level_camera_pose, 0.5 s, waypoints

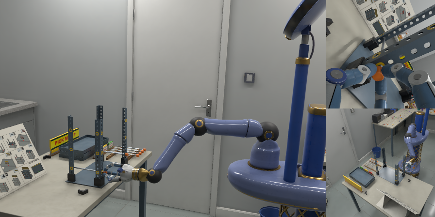R -258 658 1613, -94 9 32, 23 -50 84, 10, tips 0 -15 145, 8 5 145, -12 7 146. Base. Camera 738, 1 20 98, 100 -3 0
R436665653406509532523450584010t500500500i500500500m500500500 B500500500

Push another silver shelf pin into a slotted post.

R434665654406509532523450584009t499522487i483491489m526477477
